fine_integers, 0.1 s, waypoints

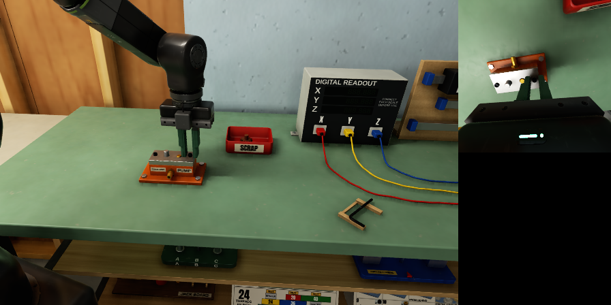R 481 -155 67, 1 0 -100, 23 -97 1, 17. Camera -69 -455 415, 82 30 -49, 35 -94 2
48094,-15482,6673,31153,3685,192,1659

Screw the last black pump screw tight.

48097,-15494,6676,31118,3852,226,1659
